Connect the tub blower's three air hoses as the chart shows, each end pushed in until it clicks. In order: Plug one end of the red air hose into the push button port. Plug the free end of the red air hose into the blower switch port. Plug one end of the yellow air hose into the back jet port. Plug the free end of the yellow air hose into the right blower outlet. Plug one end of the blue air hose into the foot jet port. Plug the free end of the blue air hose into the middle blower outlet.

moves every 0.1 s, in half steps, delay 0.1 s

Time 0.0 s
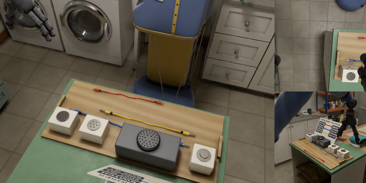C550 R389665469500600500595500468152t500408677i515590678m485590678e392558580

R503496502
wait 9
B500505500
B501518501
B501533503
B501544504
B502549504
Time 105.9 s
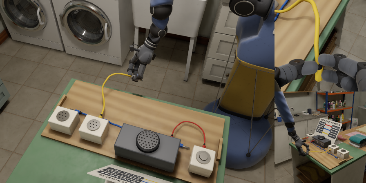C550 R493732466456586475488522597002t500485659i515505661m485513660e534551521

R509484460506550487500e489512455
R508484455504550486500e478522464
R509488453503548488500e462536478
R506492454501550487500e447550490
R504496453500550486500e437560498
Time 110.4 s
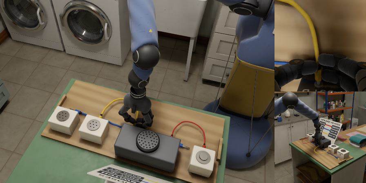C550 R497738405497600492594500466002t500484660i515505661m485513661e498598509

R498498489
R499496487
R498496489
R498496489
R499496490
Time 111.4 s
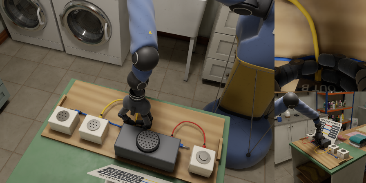C550 R496737402497600491594500466002t500485660i515505661m485513661e498598506

R498494492
hold
R499494494
R501494498
R502496501
R503496502
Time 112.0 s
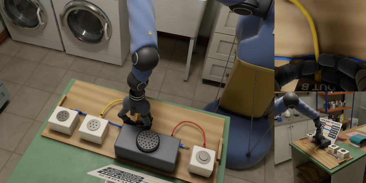C550 R496737402497600491594500466002t500485660i515505661m485513661e498598506

R503496502
R502496504
hold
Rt500517488i500486491
Rt500519487i500485490m500484491
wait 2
R503496502t500508501i500497503m500496503
Rt500472520i500538522m500533521
Rt500435519i500571520m500564520
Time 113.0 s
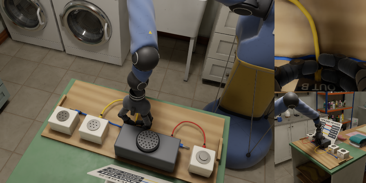C550 R496736403497600491594500466010t500482667i515511669m485517669e498597507

R502502501t500426509i500572511m500572509
R500480500t500451497i500551496
R501454506t500479495i500525494m500522495
R492438523502506501500
R477434547503512499500t500497499
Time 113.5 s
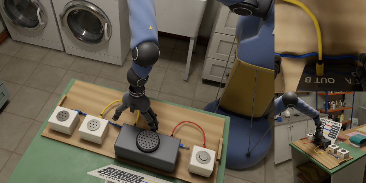C550 R495731403497600491594500465152t500409677i515588679m485589679e499596509

R455454562503526499500t500499500
R437480569504542500500t500501500
R432494565507552500500t500501500
R434494555507554500500
R438496548507554500500
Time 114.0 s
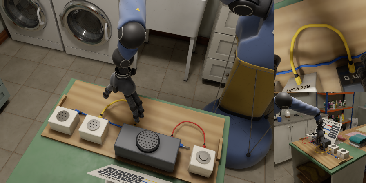C550 R478723421495600496573501432152t500408677i515591678m485590678e497597526

R439498546507556500500
R439498546506556502500
R437498545504556500500
R437500545506554499500
R436500544506554499500e498504492
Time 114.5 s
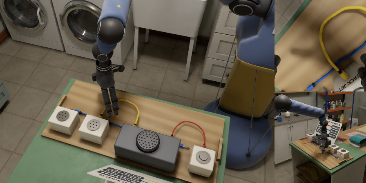C550 R462723433496600502533503406152t500408677i515591678m485590678e495601530

R433498538503554499500e501498487
R432498532503554499500e495508482
R431508529503554499500
R434522524501550498500
R458532518501534498500
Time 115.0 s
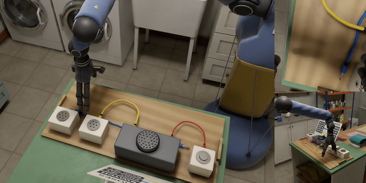C550 R443726442501600506481506402152t500408677i515591678m485590678e494603529

R480536513502516501500
R496524507
R501506503499500502500
hold
R504496500
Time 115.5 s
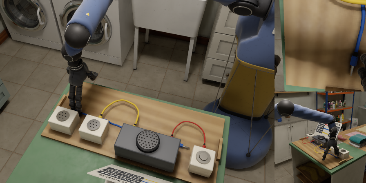C550 R438732444503600506469507405152t500408677i515591678m485590678e492609527

hold
R502504497500502500500
R502514489500504500500
R504518491500504500500
R505518496500504500500
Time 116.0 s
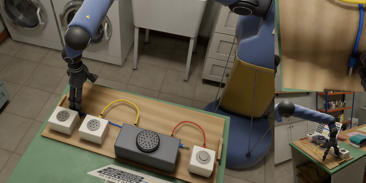C550 R438735442503600506468507406152t500408677i515591678m485590678e492610525

R506514499
R503512502499502502500
R503506502
R503500502
R509498513
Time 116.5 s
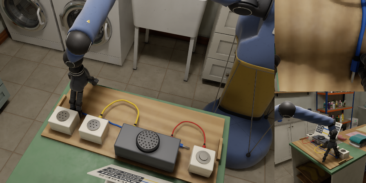C550 R438739442503600506466507406152t500408677i515591678m485591678e491612525

R513496528
R513494535
R513494535
R514496533
R513498532
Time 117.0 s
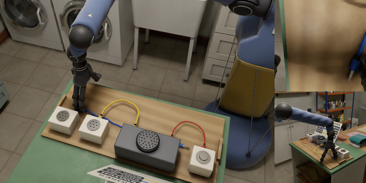C550 R441739450502600505466506406152t500408677i515591678m485591678e491614533

R514498530e503500518
R514496533e509484513
R514494533e506488516
R515496536
R514498533
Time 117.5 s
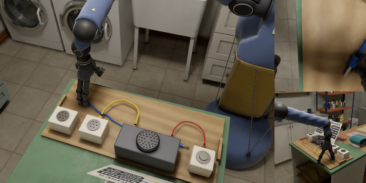C550 R444739458502600506466506406152t500408677i515591678m485591678e492612542

R513498532
R510496521
hold
R503486499e501488484
R501474498e506474480
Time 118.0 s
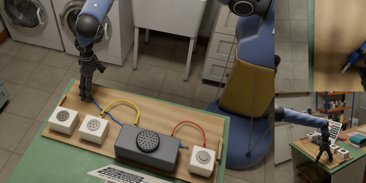C550 R446739463503600506466506406152t500408677i515591678m485591678e493614549

R501468498e509468479
R501470498e509470479
R501480498
hold
R502496501
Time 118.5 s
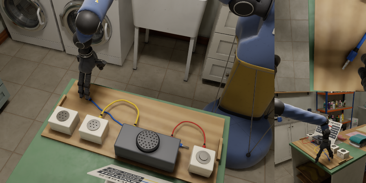C550 R445733463502600506466507406152t500408677i515591678m485591678e495606546

hold
R503496502
hold
R503496499t500507500i500493500m500493500
R503498495500502500500t500512500i500487500m500488500
R502498489500504500500t500512500i500488500m500489500
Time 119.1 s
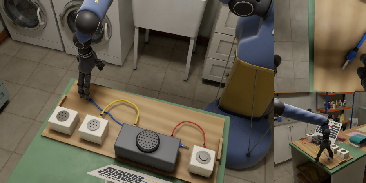C550 R445733462503600506466506406151t500412677i515586678m485586679e495606546

R501498484499508502500t500509500i500489500m500490500
R501496479497510501500t500507500i500488500m500489500
R502498478497510501500t500506500i500489500m500489500
R501498479499510502500t500506500i500489500m500490500
R500496478499510502500t500506500i500488500m500489500
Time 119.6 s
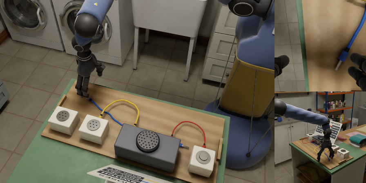C550 R445734457503600505458505409119t500427677i515567678m485568679e494607543

R500498478497510501500t500507500i500488500m500489500
R500498478496510502500t500508500i500488500m500489500
R501498479499512502500t500509499i500488499m500489499
R501496477499512502500t500509499i500488494m500489498
R499498476497510501500t500509499i500488488m500488492
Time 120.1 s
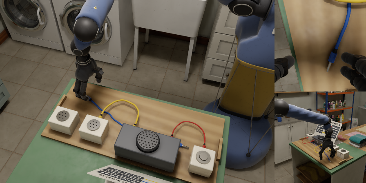C550 R444734451502600504448504414089t500439677i515549677m485551678e493608538

R501498477496510502500t500509500i500487484m500488487
R500500478498510503500t500510500i500489488m500487485
R501506477499510502500t500512493i500489494m500489490
R501518479497510501500t500512488i500490498m500490495
R503534488t500512484i500494499m500491498
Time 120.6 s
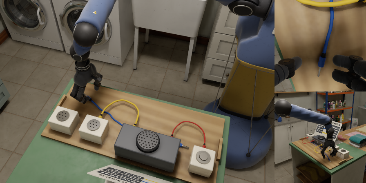C550 R444736444501600502440502420053t500455673i515529661m485532661e493608533

R504538498t500511488i500496499m500494499
R502532501t500509494i500498500
R502522501t500507498m500498500
R503512502t500505500m500499500
R503506502t500505500
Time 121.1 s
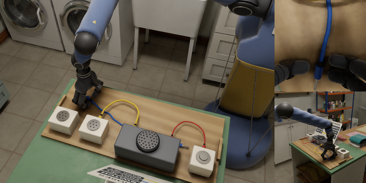C550 R443745443501600501439502421031t500471658i515524660m485524660e491613530

hold
hold
hold
Rt500504500i500495500m500495500
hold
hold
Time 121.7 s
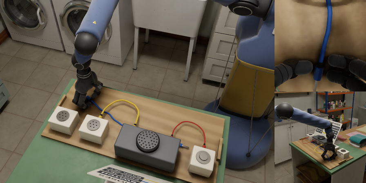C550 R443746442501600501439501421023t500476658i515521660m485522660e491614531

Rt500503500i500496500m500496500
Rt500503500i500496500m500496500
Rt500503500i500496500m500496500
Rt500504500i500496500m500496500
Rt500504500i500496500m500496500
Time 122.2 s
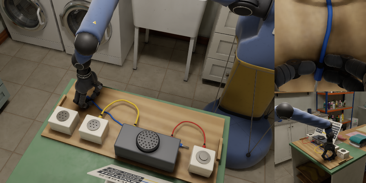C550 R443746443501600501439501421013t500480658i515516659m485516659e491614531

Rt500499500i500496500m500496500
Ri500495500m500501500
Ri500495500
Ri500495500
Ri500495500
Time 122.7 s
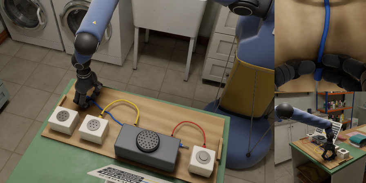C550 R443746442501600501439501421012t500480659i515512660m485515660e491613531

Ri500495500
Ri500495500
Ri500495500
Ri500494500
hold
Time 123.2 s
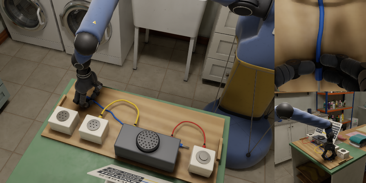C550 R443746442501600501439501421011t500479659i515509661m485516660e491614531

Rt500504499i500498499m500499500
Rt500511495i500493495m500493497
Rt500516491i500489492m500488494
Rt500518490i500486491m500486493
hold
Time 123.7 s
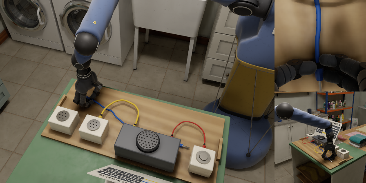C550 R443746442501600501439501421006t500482658i515507660m485515659e491614531

Ri500486492
hold
hold
hold
hold
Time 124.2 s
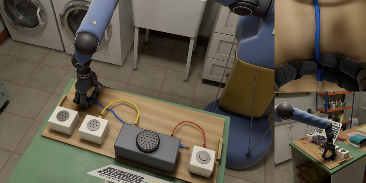C550 R443746442501600501439501421006t500483658i515507660m485515660e491614531

R501488503
R493474503500498500500
R473464504500492500500t500514492i500487492m500487494
R451462509500488500500t500511494i500489494m500490495
R430470512502484501500t500513493i500488493m500488494
R419480515502478501500t500514492i500486492m500487493
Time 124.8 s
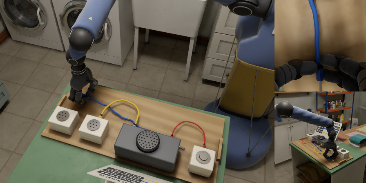C550 R437740443501600501443501418006t500483658i515508660m485515660e492611529

R429484511500468500500t500516491i500485491m500485493
R447486509500460500500
R472488503499454502500
R493490500499450502500
R503492499499450502500
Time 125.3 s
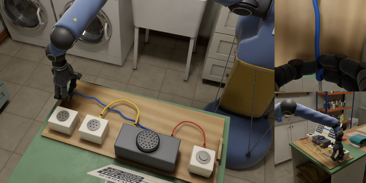C550 R420737445501600501478502402005t500483658i515507661m485515661e493606518

R507494497499450502500
R512496496500450500500e507486474
R516498494500450500500e507486471
R517498492500450500500e506490475
R514498493498450499500e506492473
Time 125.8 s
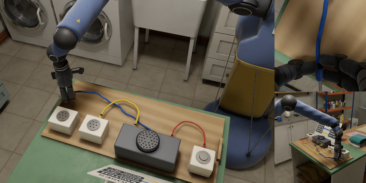C550 R421737444500600502522501403005t500483658i515507661m485515661e496601514

R513496491498450499500
R514496493500450500500
R515494491500450500500
R516494489498450499500
R517494492498450499500
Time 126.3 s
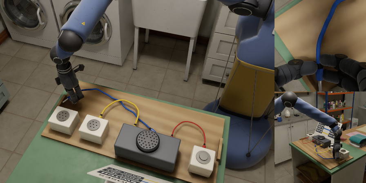C550 R425737441500600502565501424005t500483658i515507661m485515661e499595509

R517494492500450500500
R518494490500452500500
R518492490498456499500
R514494493498464499500
R509494497500476500500
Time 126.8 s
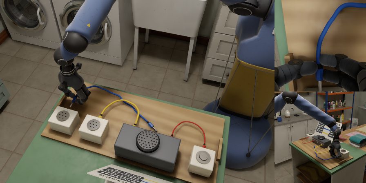C550 R429737438501600501593500462005t500484658i515507661m485515661e503590504

R506494499500488500500
hold
hold
R502496501
R503496499497504501500
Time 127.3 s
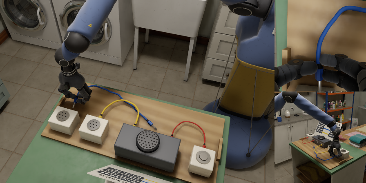C550 R430736437501600501596500473005t500484658i515507661m485515660e504589503

R501496498496508502500
R500496496496510502500
R501496491496510502500
R499498490496510502500
R498498492497508501500
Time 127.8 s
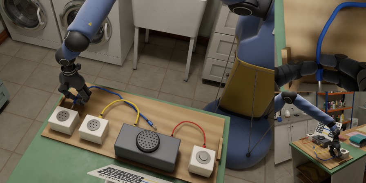C550 R429737436499600498594500466005t500484658i515507661m485515660e502590506

R498496492497506501500
R499496490497504501500
R500498493
R500500493
R500500493
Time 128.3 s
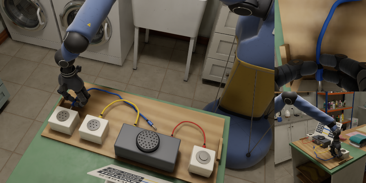C550 R428737433499600496592500461005t500484658i515507661m485515660e501592506

R500502493
R500500493
R500498493
R500496493499500502500
R500496493
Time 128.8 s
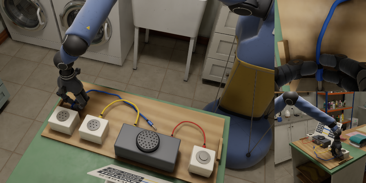C550 R428738431499600496592500461005t500484658i515507661m485515660e501593504

R500496493
R500496493497500501500
R500498493
R498498492
R498496489
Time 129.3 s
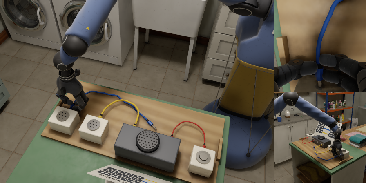C550 R427738429498600494592500461005t500484658i515507661m485515660e500594504

R498496489
R498496492
R498496489
R499496487
R502496501
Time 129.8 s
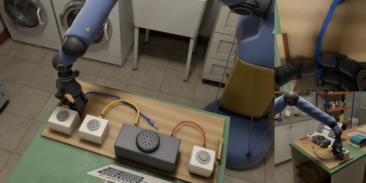C550 R426738427498600494592500461005t500484658i515507661m485515660e500595502

hold
hold
hold
hold
hold
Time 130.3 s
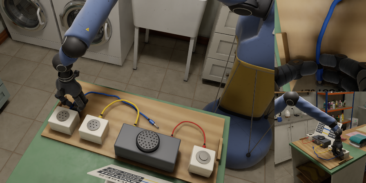C550 R426738427498600494592500461005t500484658i515507661m485515660e500594503

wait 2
R503496502
R505496503503502499500
R506496502503504499500
R504496498
R500496496
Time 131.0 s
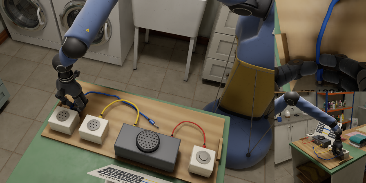C550 R427738427498600495591500460005t500484658i515507661m485515660e501594502

R500496493
R498496489
R497496486
R498496484
R498498489
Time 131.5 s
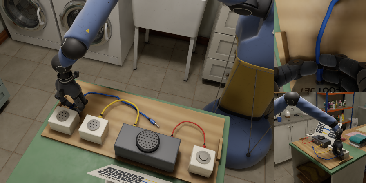C550 R426738426498600495591500459005t500484658i515507661m485515660e501595501

R498496492
R498496492
R498496489
R498496489500500500500
R502496501
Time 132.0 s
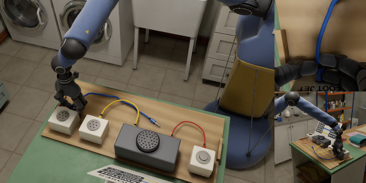C550 R426738425498600495592500460005t500484658i515507661m485515660e500595500

hold
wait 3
R503496502
hold
R502498504
hold
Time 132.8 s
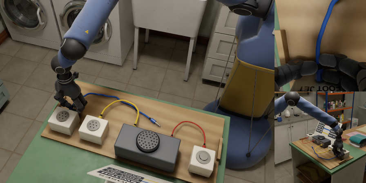C550 R426738425498600495592500460004t500484658i515506660m485514660e501595500

hold
hold
hold
hold
hold
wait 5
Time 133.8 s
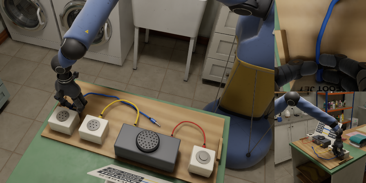C550 R426738425498600495592500460004t500484658i515506660m485514660e500595500

hold
hold
hold
hold
hold
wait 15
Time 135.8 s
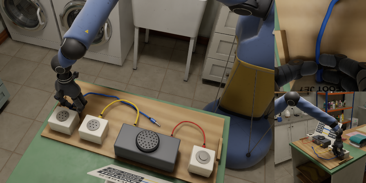C550 R426738426498600495592500460004t500484658i515506660m485514660e500595500

hold
hold
hold
hold
hold
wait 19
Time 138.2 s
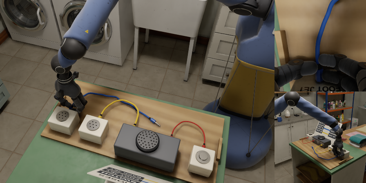C550 R426738426498600495592500460003t500484658i515506660m485514660e500595500

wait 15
R503496499
R503494499503496499500
R502494497
R500494493
R501496491
R501496491
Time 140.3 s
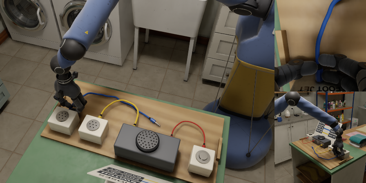C550 R425738425499600496592500461003t500484658i515506660m485514660e501595499

R501496491
R501496491
R501496491
R501496491
R499496490
